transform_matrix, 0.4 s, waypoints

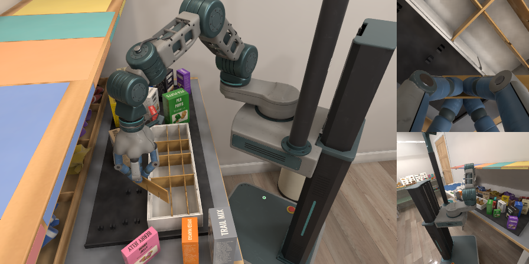R 274 504 131, -1 9 -100, -65 76 7, 4, tips 0 -11 156, 12 0 156, 0 12 157, -12 0 157. Base. Camera -158 868 704, 42 -66 -62, -85 -53 -1
matrix: -0.759 -0.651 -0.014 0.274 -0.649 0.756 0.086 0.504 -0.046 0.074 -0.996 0.131; gripper: 0.004; thumb: 0.000 -0.011 0.156; index: 0.012 0.000 0.156; middle: 0.000 0.012 0.157; ring: -0.012 0.000 0.157
base: 0.000 0.000 0.000

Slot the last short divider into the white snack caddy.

matrix: -0.330 -0.943 -0.045 0.237 -0.944 0.331 -0.001 0.492 0.016 0.042 -0.999 0.132; gripper: 0.000; thumb: 0.000 0.001 0.150; index: -0.006 0.000 0.145; middle: 0.000 -0.007 0.146; ring: 0.008 0.000 0.144
